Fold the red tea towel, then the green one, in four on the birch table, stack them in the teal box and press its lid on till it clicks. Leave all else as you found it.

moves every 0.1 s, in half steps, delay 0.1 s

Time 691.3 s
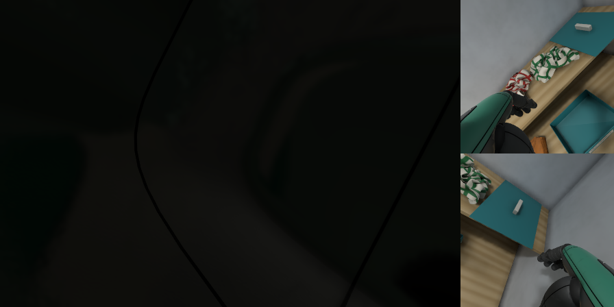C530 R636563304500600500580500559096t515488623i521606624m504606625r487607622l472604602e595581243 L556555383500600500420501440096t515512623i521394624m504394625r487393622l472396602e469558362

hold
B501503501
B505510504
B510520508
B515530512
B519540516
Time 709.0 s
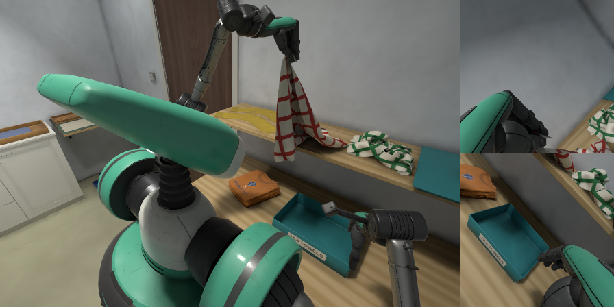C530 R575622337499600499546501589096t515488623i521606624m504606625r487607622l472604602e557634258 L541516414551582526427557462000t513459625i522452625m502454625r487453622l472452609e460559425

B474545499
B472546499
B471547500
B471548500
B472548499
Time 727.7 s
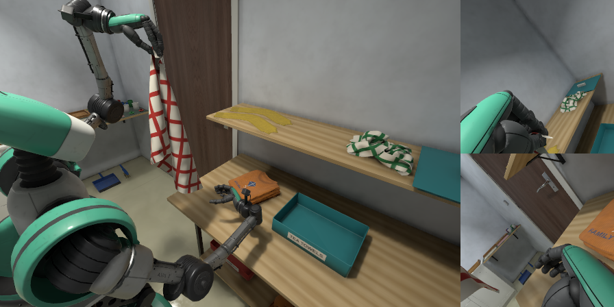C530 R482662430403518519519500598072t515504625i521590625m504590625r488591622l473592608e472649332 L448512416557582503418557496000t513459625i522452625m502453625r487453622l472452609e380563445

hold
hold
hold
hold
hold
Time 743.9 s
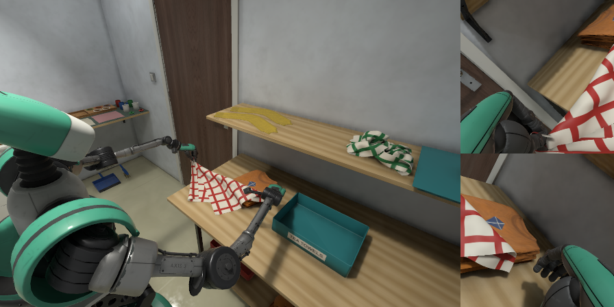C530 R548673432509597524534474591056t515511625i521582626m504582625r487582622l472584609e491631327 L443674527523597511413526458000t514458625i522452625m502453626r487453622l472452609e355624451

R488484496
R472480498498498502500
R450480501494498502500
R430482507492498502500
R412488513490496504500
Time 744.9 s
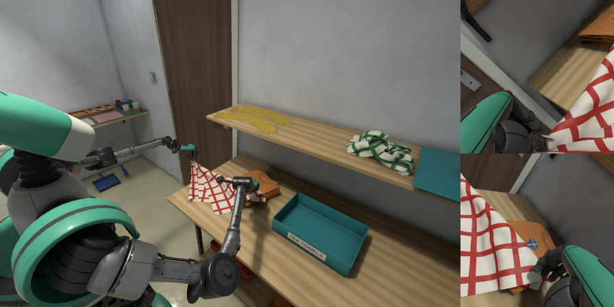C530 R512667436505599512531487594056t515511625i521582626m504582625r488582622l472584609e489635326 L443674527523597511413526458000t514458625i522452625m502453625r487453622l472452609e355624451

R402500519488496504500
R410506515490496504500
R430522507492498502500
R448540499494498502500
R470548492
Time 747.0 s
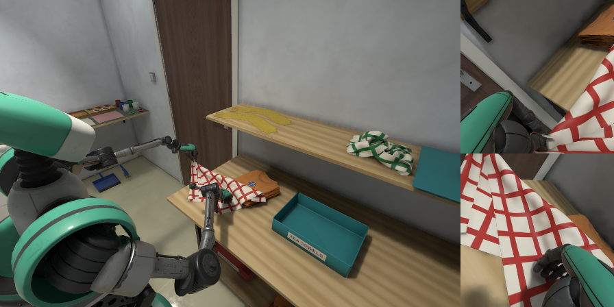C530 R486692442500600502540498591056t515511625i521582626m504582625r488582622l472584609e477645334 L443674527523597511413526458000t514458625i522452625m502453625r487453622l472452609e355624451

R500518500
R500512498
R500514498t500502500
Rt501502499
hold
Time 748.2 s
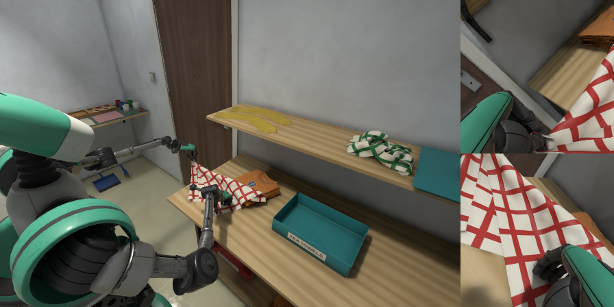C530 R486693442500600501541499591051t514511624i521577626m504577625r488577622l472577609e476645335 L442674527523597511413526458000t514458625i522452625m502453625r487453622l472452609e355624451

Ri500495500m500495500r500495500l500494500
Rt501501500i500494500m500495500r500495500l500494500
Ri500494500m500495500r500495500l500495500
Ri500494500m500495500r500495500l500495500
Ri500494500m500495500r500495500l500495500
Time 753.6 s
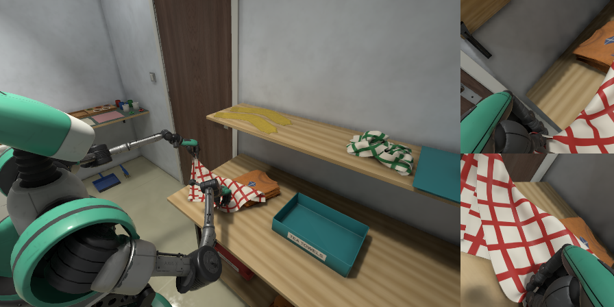C530 R486684442501600501541499591000t516534623i522546624m504543623r487547622l472549609e479642335 L449657514520597510412523458000t514458625i522452625m502453625r487453622l472452609e348620452

R506456490498500502500t502523491 L517446456498500504500
R510448480 L507444456496500506500
R518442468 L499442458496500506500
R525434456498498500500 L487442460496500506500
R531426446 L479440460494500508500
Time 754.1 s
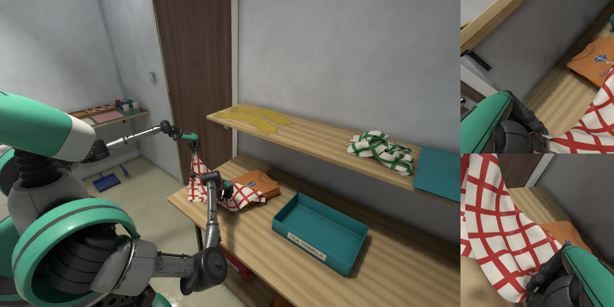C530 R490670436500600500540500591000t516535623i522546624m503543624r487547622l472549609e484639330 L450642502516598508412518457000t514458625i522452625m502453625r487453622l472452609e345615454

R533422440498498500500 L475440460494500510500
R533420440498498502500 L474440462496500510500
R533420440496498502500 L474442462494500510500
R533420440e530464464 L474440462494500510500
R533422440498498502500 L474440462494500510500
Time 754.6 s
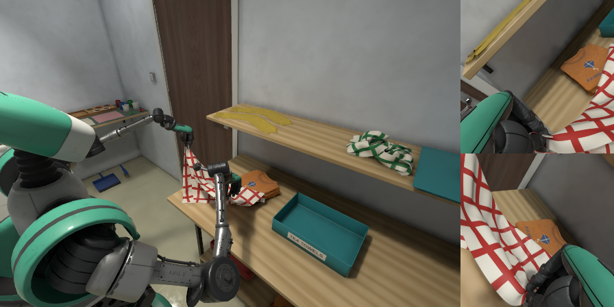C530 R498649420500600498539502592000t516535623i522546624m503543624r487547622l472549609e492632320 L443627491507600504411508456000t514458625i522452625m502453626r487453622l472452609e341609456

R533420440498498502500 L473440460494500510500
R525422438496498502500 L471446454496500510500
R515422436 L467448450496500508500
R503424436 L461452443496500508500
R491424434496500502500 L455456435496500508500e474476500
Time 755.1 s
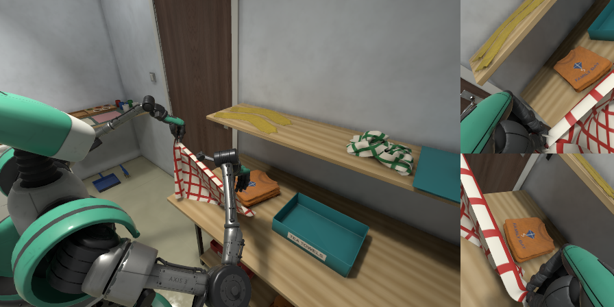C530 R503628403499600497538503592000t516535623i522547624m503543624r487547622l472549609e497624310 L434613478500600500411500455000t514458625i522452625m502453626r487453622l472452609e337603456

R481426432494500502500 L449462429496498508500e468476498
R477426430e516454466 L445464427496498506500e464480494
R475426430494500502500e519432450 L445464425496500506500
R475426430e517418442 L447466425496500506500
R477436438496500502500e509430448 L453470433496500506500
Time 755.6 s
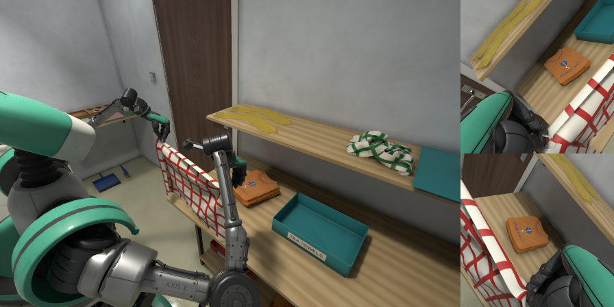C530 R497608385498600494538506592000t515535623i522547625m503543624r487547622l472549609e502610299 L420603458496600498411495454000t514458625i522452625m502453626r487453622l472452609e328598455

R481446446496500502500e503448460 L459474445496500506500
R486458462e500460472 L468478464m503508495
R494474476496500502500e500474482 L480488478498500504500
R500488488 L490494490i497517492
R502496496 Lt503471486
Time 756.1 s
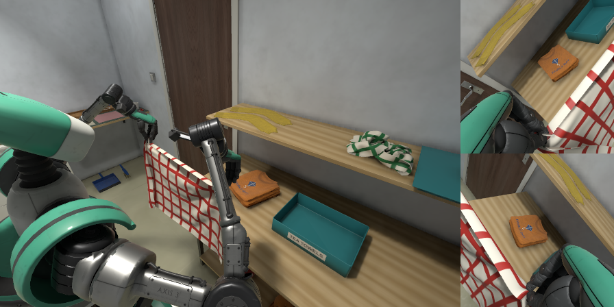C530 R493598376497600492538509592000t515536623i522547625m503544624r487547622l472549609e502600292 L413599449493600497412492453000t516457624i523450625m508451626r487453622l472452609e325595454

hold
hold
hold
hold
hold
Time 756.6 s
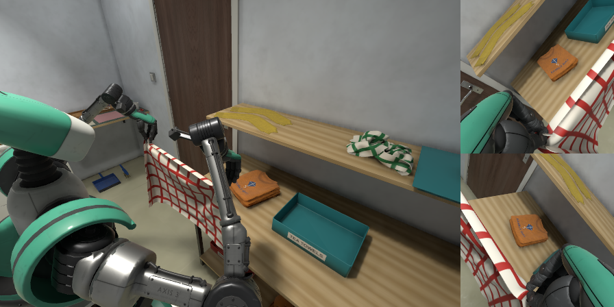C530 R493599376497600492538509592000t515536623i522547625m503544624r487547622l472549609e502600292 L413599448493600496412492454000t516457624i522450626m508451626r487453622l472452609e325595454

hold
hold
hold
hold
hold
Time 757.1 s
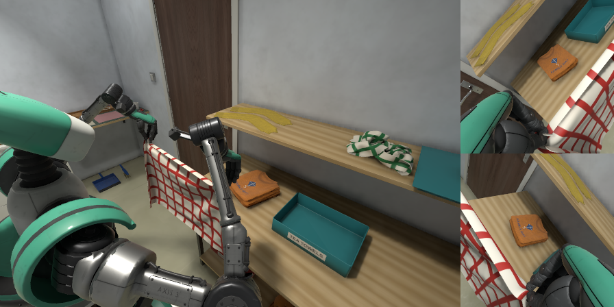C530 R493599376497600492538509592000t515536623i522547625m503544624r487547622l472549609e502600292 L413599448493600496412492454000t516457624i522450626m508451626r487453622l472452609e325595454

hold
hold
hold
hold
hold
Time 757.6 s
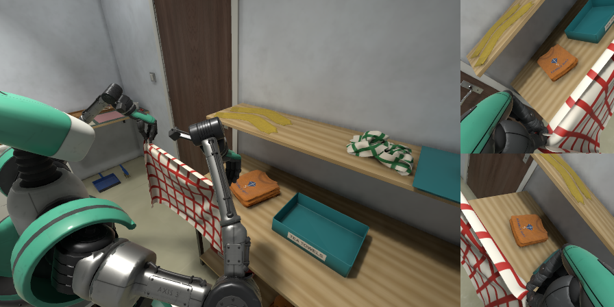C530 R493599376497600492538509592000t515536623i522547625m503544624r487547622l472549609e502600292 L413599448493600496412492454000t516457624i522450626m508451626r487453622l472452609e325595454

hold
hold
hold
hold
hold
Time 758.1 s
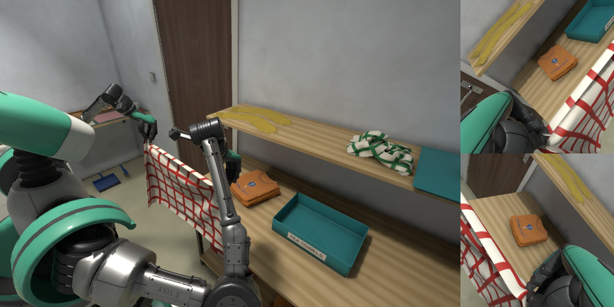C530 R493599376497600492538509592000t515536623i522547625m503544624r487547622l472549609e502600292 L413599448493600496412492454000t516457624i522450626m508451626r487453622l472452609e325595454

hold
hold
hold
hold
hold
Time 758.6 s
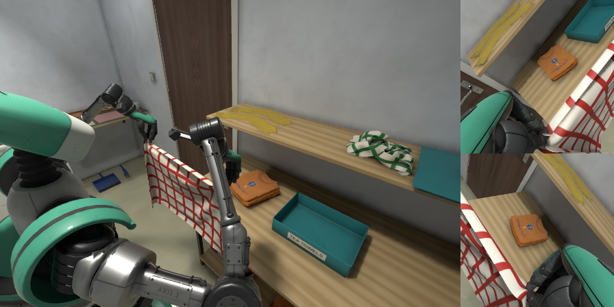C530 R493599376497600492538509592000t515536623i522547625m503544624r487547622l472549609e502600292 L413599448493600496412492454000t516457624i522450626m508451626r487453622l472452609e325595454

hold
hold
hold
hold
hold
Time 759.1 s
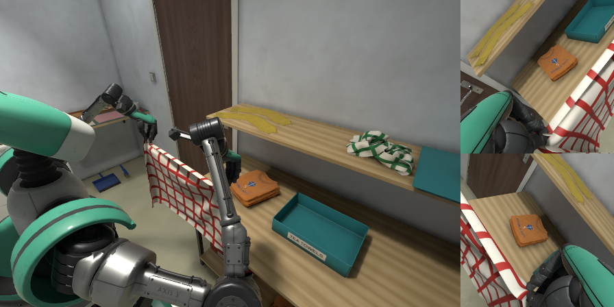C530 R493599376497600492538509592000t515536623i522547625m503544624r487547622l472549609e502600292 L413599448492600496412492454000t516457624i522450626m508451626r487453622l472452609e325595454

hold
hold
hold
hold
hold
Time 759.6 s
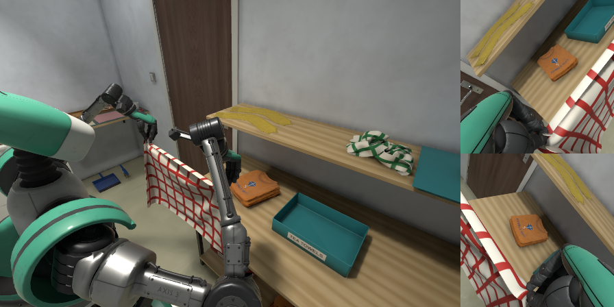C530 R493599376497600492538509592000t515536623i522547625m503544624r487547622l472549609e502600292 L413599448492600496412492454000t516457624i522450626m508451626r487453622l472452609e325595454

hold
hold
hold
hold
hold
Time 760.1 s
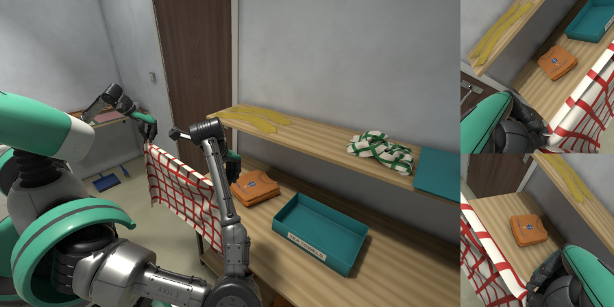C530 R493599376497600492538509592000t515536623i522547625m503544624r487547622l472549609e502600292 L413599448492600496412492454000t516457624i522450626m508451626r487453622l472452609e325595454

hold
hold
hold
hold
hold
hold
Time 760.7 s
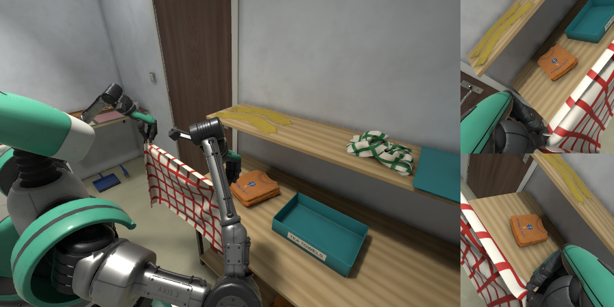C530 R493599376497600492538509592000t515536623i522547625m503544624r487547622l472549609e502600292 L413599448492600496412492454000t516457624i522450626m508451626r487453622l472452609e325595454

hold
hold
hold
R502504500 L498502502498504498500
R502508500 L498508502498512496500
R500516500 L498516502498520494500
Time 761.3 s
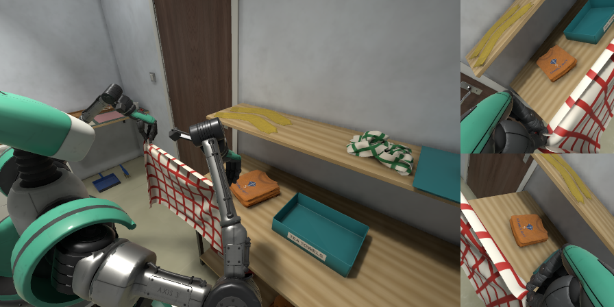C530 R493599376497600492537509592000t515536623i522547625m503544624r487547622l472549609e502601292 L413600448494600496410492457000t516457624i522450626m508451626r487453622l472452609e323595453

R500524500 L496524502498528492500
R500532500 L496530502496536490500
R500536500498500502500 L496534502494542488500
R500536500 L496536504494542486500
R502536500 L496538506496542486500
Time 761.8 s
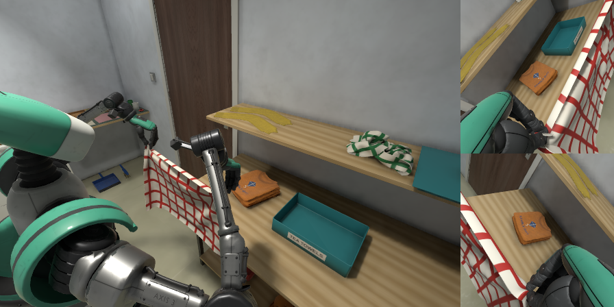C530 R493608375496599491537510592000t515536623i522547625m503544624r487547622l472549609e500602287 L412608448501600493401500488000t516457624i522450626m508452626r487453622l472452609e312597448

R502538500498500500500 L496536504496544486500
R502538498 L496536504494544486500
R502538500 L496536506494544486500
R500538500498502502500 L496538506496544486500
R500538500 L496538504496542486500
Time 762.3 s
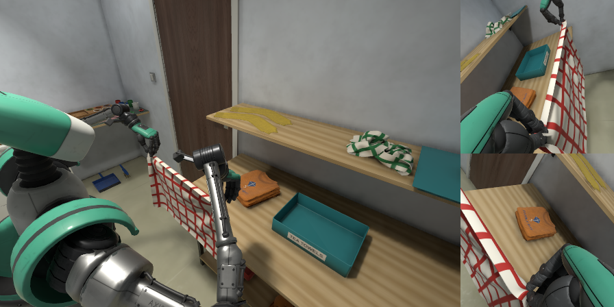C530 R492618375495599489537512592000t515536623i522547625m503544624r487547622l472549609e498603282 L411618449508599488405512528000t516457624i522450626m507452626r487453622l472452609e308598445

R502538500 L496538504494542486500
R500538498498500500500 L498538504494544488500
R500536498 L498538504496544488500
R500532500 L498534504496538488500
R500528500 L496528502496532490500
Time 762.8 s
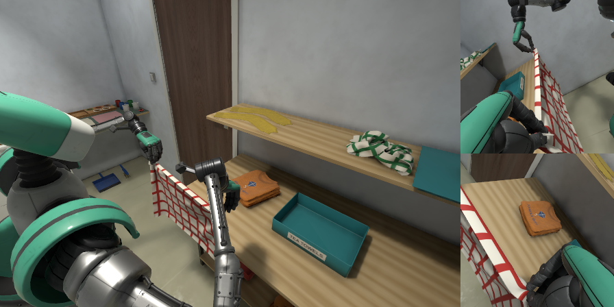C530 R492627375495599488538513592000t515536623i522547625m503544624r487547622l472549609e496603278 L411628449513597479424523561000t516458625i522450626m507452626r487453622l472452609e313606447

R500520498 L498518502498524494500
R500512498498500500500 L498512502500514496500
L498504500500506498500
R500500500500500500500
L500498500
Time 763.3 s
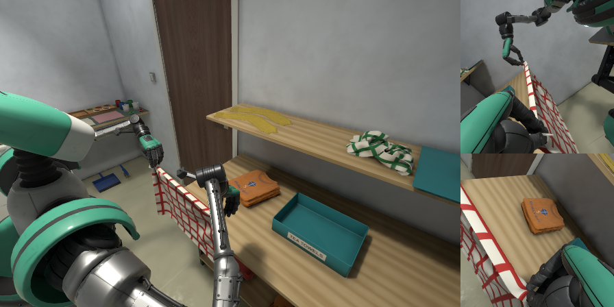C530 R492631375495599487537514592000t515536623i522547625m503544624r487547622l472549609e496603278 L410631449514596476433527569000t516458625i522450626m507452626r487453622l472452609e315609448

hold
L500500500
hold
hold
hold
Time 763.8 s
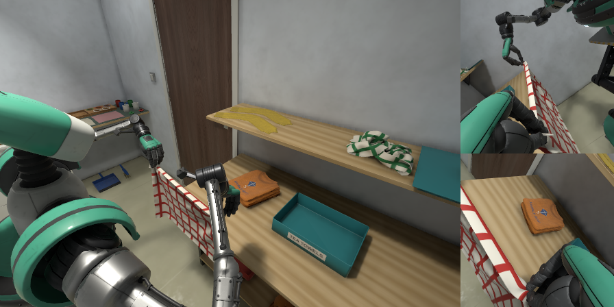C530 R492630375495599487537514592000t515536623i522547625m503544624r487547622l472549609e496603277 L410631449514596476433527569000t516458625i522450626m507452626r487453622l472452609e316609448

hold
hold
hold
hold
hold
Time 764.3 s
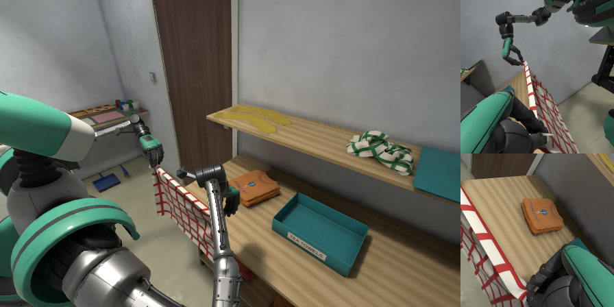C530 R492630375495599487538514592000t515536623i522547625m503544624r487547622l472549609e496603277 L410631449514596476433527569000t516458625i522450626m507452626r487453622l472452609e316609448

hold
hold
hold
hold
hold
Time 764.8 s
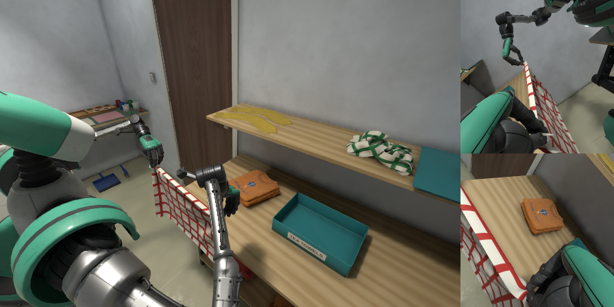C530 R492630375495599487538514592000t515536623i522547625m503544624r487547622l472549609e496603277 L410631449514596476433527569000t516458625i522450626m507452626r487453622l472452609e316609448

hold
R502504502 L500504502500504496500
R504508504502500500500 L502508506500510492500
R508516508 L504516510498516486500
R512522510502500498500 L508522514498522480500e518518504
R514528514504500498500 L510530518498528474500
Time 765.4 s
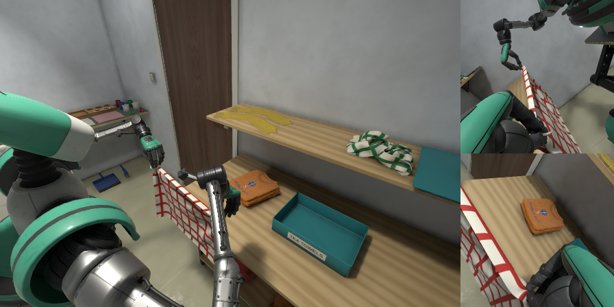C530 R493633376495599488538513592000t515536623i522547625m503544624r487547622l472549609e496604278 L411633450519595474442532574000t516458625i522450626m507452626r487453622l472452609e318612448

R516532516506500498500 L512534522498530470500
R520536522506500498500 L516538526500526472500
R526542528506500496500 L522542530502520478500
R532548534508500496500 L530548536506512484500
R537552540510500496500 L535554542508504488500
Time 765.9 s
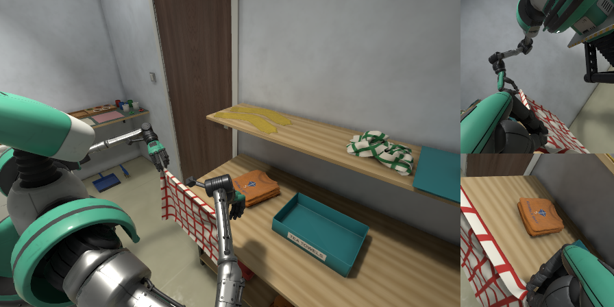C530 R499643382497600493538508592000t515536623i522547625m503544624r487547622l472549609e496609280 L417643457535588468469543585000t516458625i522450626m507452626r487453622l472452609e329621449

R541554545512500496500 L539556545510500490500
R543556547512500494500 L541556547512498490500
R543558547510500494500 L541556547512496492500
R541556547510500494500e500532530 L541556547512494492500
R537550542510500496500 L537550542510496492500
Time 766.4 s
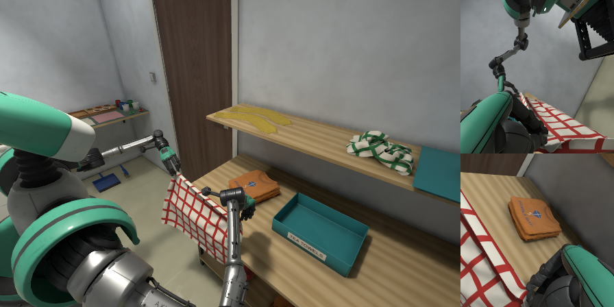C530 R510658395501600502538498593000t515536623i522547625m503544624r487547622l472549609e495619288 L428659470542587475472538588000t516458625i522450626m507452626r487453622l472452609e344626450

R534540536510500496500 L532542536510496494500
R524530526 L522528524508496496500
R516518516504502496500 L512518514506498498500
R508506506 L506508508
R502502500502500500500
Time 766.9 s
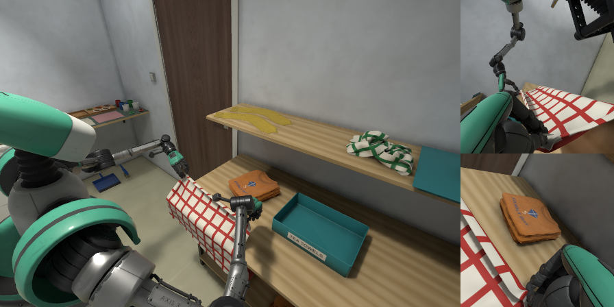C530 R517667403503600507538492592000t515536623i522547625m503544624r487547622l472549609e495624292 L435667477547587482472534590000t516458625i522450626m507452626r487453622l472452609e353626450

hold
hold
hold
hold
hold
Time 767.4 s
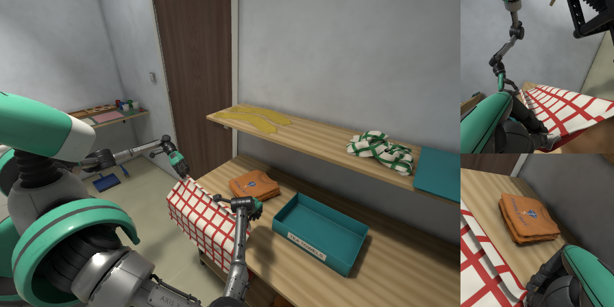C530 R517667402503600508538492592000t515536623i522547625m503544624r487547622l472549609e495624292 L435668477547587482472534590000t516458625i522450626m507452626r487453622l472452609e353626450

hold
hold
hold
hold
hold
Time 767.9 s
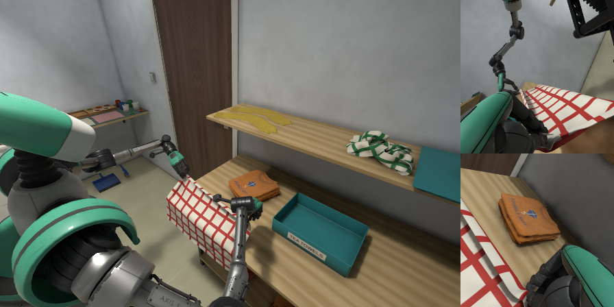C530 R517667402503600508538492592000t515536623i522547625m503544624r487547622l472549609e495624292 L435668477547587482472534590000t516458625i522450626m507452626r487453622l472452609e353626450

hold
hold
hold
L500498502
R506500506502500498500 L506498508502496498500
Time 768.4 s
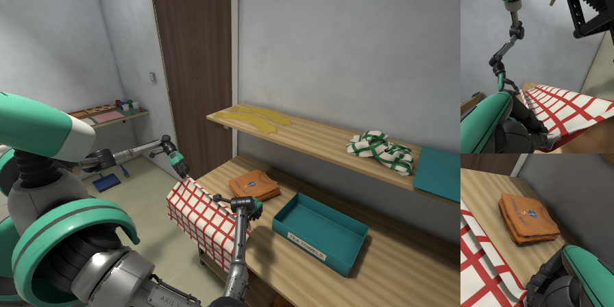C530 R517667402503600508538492592000t515536623i522547625m503544624r487547622l472549609e495624292 L435668477547587482471534590000t516458625i522450626m507452626r487453622l472452609e353626450

R514500516504500498500 L514500516502490498500e504492502
R526498528508500496500 L526500526504484498500
R536498538510500496500 L538500538506478496500
R545502549512500494500 L547500549508472496500
R551502557514500494500 L553500557508466496500
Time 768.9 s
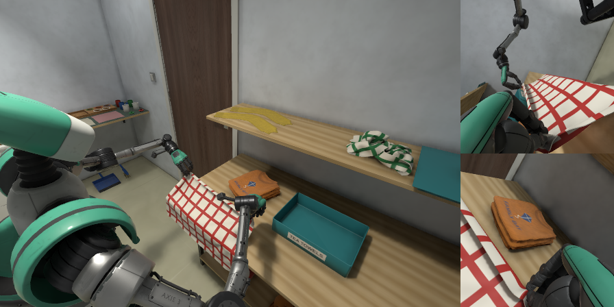C530 R524667410505599514537485592000t515536623i522547625m503544624r487547622l472549609e495627299 L442668484550586491460532586000t516458625i522450626m507452626r487453622l472452609e358624450

R553498557516500492500 L555498561508464494500
R553496557516500492500 L553498559506466492500
R551496555516500492500 L553496557506466492500
R549496553514502494500 L551498555506466494500
R545496549512502494500 L547498551504468494500
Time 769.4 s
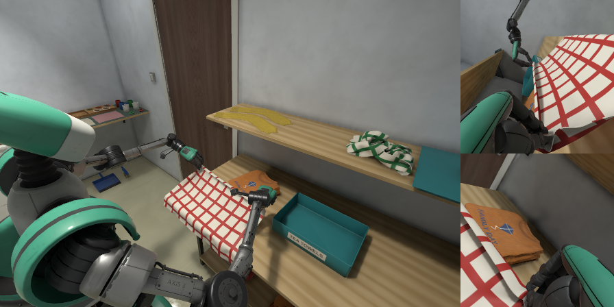C530 R538667425511596527536471589000t515536623i522547625m503544624r487547622l472549609e494630314 L456668500554583512437531571000t516458625i522450626m507452626r487453622l472452609e370621449

R539496543512500494500 L541496547504472494500
R526496526 L528496532502482496500
R512496510 L510496512
R492496488496502500500 L490494490500506504500
R474494470490502504500 L468496474496516508500
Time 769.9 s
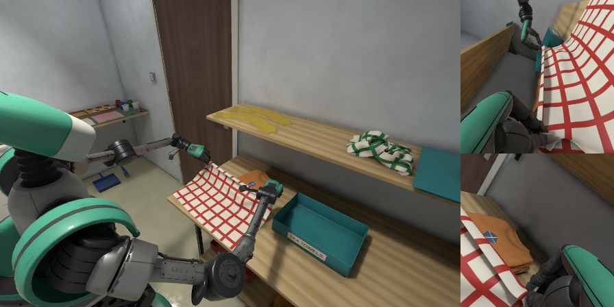C530 R545667433513594532535465587000t515536623i522547625m503544624r487547622l472549609e494629320 L464667508554582521428532561000t516458625i522450626m507452626r487453622l472452609e377616448

R461496455486500506500 L455496455494524510500
R455500449482500506500 L447500445494530512500e444522513
R453508447482500508500 L445508443494532514500e454512511
R455516449482500508500 L447514445492532512500
R457524451484500508500e503492460 L449524445492532508500
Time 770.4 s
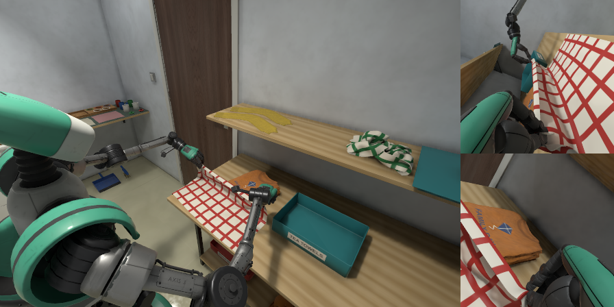C530 R534667421508598519537479590000t515536623i522547625m503544624r487547622l472549609e495629308 L451668495548587505441528576000t516458625i522450626m507452626r487453622l472452609e364622450

R459528455486498506500 L451528449494530506500
R465530460488498506500 L457528453494526506500
R468528466488500506500 L462524462494522506500
R478520474490500504500 L472518472496516504500
R486510484 L482514482498510504500
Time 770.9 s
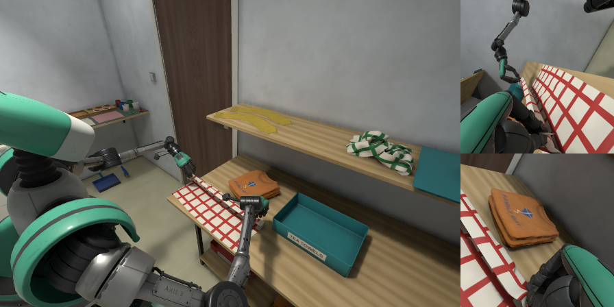C530 R524674410503600508538491592000t515536623i522547625m503544624r487547622l472549609e494628301 L440674483543590490458530586000t516458625i522450626m507452626r487453622l472452609e359626449

R492504492 L490506490
hold
hold
hold
R498504496498500500500 L498502498500502500500
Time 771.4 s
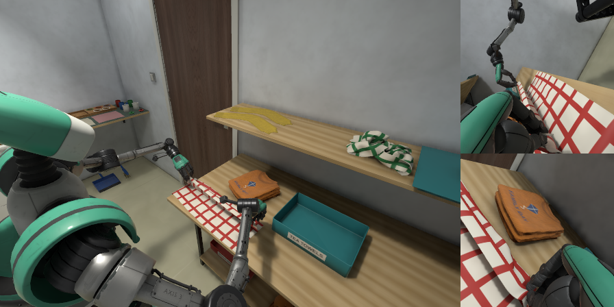C530 R523675408503600507538492592000t515536623i522547625m503544624r487547622l472549609e494628300 L438676481542590489460529587000t516458625i522450626m507452626r487453622l472452609e358626449

R492508490 L494506496500504502500
R484512484498500502500 L486510494502506502500
R476516478498500502500 L482514490502508502500
R470522472496500502500 L476518488504510504500
R468524466 L474520486504512506500
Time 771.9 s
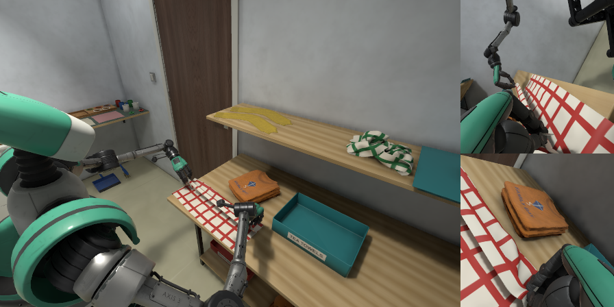C530 R518679404502600505538495592000t515536623i522547625m503544624r487547622l472549609e493628296 L435679479539591488465527590000t516458625i522450626m507452626r487453622l472452609e356627449

R466526466496500502500 L472522486504512506500
R468526468 L472522488502512506500
R470524472496500500500 L474520488502510506500
R476522474496500500500 L476520488502508508500
R478522476 L474520490500508508500
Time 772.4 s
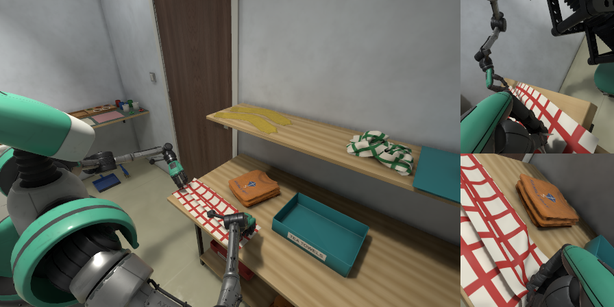C530 R509686396501600502538498593000t515536623i522548625m503544624r487547622l472549609e491628288 L428685475533593486473523593000t516458625i522450626m507452626r487453622l472452609e353629448

R480520480498500502500 L476518490500508508500
R482516486498500502500 L480514490500506508500
R486512490 L484512492500504508500
R490510492 L488508494498504506500
R492508494i498489494m501500497r500504500l500504500 L492506494
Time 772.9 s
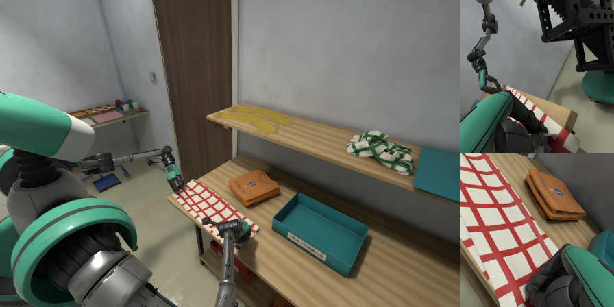C530 R505690392500600501538499593000t514540622i522546624m503543624r487547622l472549609e490628285 L423689473526595484476522595000t516458625i522450626m507452626r487453622l472452609e352629448

Rm501500497
Rm501499498
Rt503509496i501491496m501500500
Rt502500499i502496498m500502501
Rt501491502i502501501m500503502
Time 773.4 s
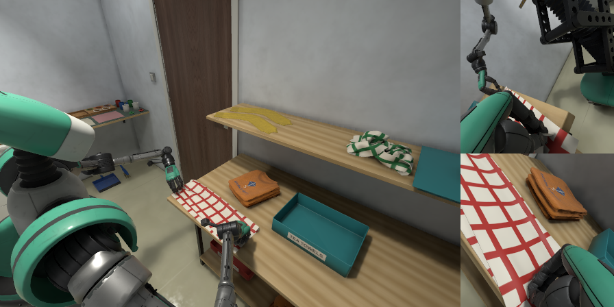C530 R505691392500600501538499593000t514540621i521548625m504547623r487551622l472553609e490628285 L422690473525595484476522595000t516458625i522450626m507452626r487453622l472452609e352630448

L498500498e496494506
L496500496500502502500
Rt500499501i501502500m500502500 L494498496498502502500
Rt500502501m500502500 L494498492496504502500
Rt500503501i500502500 L492500490496504502500
